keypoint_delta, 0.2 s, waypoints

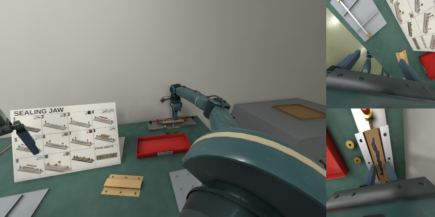R 82 418 661, 1 100 0, -20 0 98, 29. L -378 229 156, 0 100 0, 63 0 78, 110. Base. Head -51 28. Camera 1316, 0 47 88, 100 0 0

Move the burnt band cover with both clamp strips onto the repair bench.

R512485486491500503504500496 L500500500 B500500500
